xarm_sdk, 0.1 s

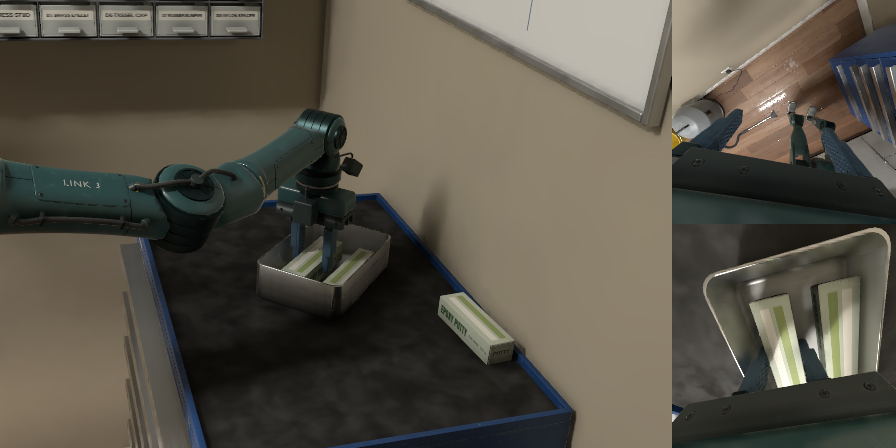R 595 -433 992, 0 -1 -100, 2 -100 1, 40. L 399 319 1194, 0 0 -100, 0 -100 0, 110. Camera -445 -947 1608, 82 38 -43, 45 -89 7
right.set_servo_cartesian([594.5, -432.8, 991.6, 179.7, 0.0, 1.0])
right.set_gripper_position(305)
left.set_servo_cartesian([399.3, 318.5, 1194.3, 180.0, 0.0, 0.1])
left.set_gripper_position(850)

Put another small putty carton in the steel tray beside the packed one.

right.set_servo_cartesian([593.8, -432.1, 989.6, 179.8, 0.0, 1.0])
right.set_gripper_position(259)
left.set_servo_cartesian([399.1, 318.5, 1194.3, 180.0, 0.0, 0.1])
